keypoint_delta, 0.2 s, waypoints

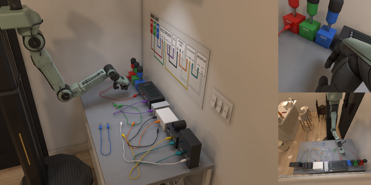R -161 1024 1746, -22 94 26, 91 10 39, 12, tips 22 34 129, 23 79 131, 8 53 90, -14 48 79. Base. Camera 1894, -1 52 85, 100 1 0

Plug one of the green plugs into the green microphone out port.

R501498474503505474493503490t500499500i499500500m500500500r500500499 B501500500
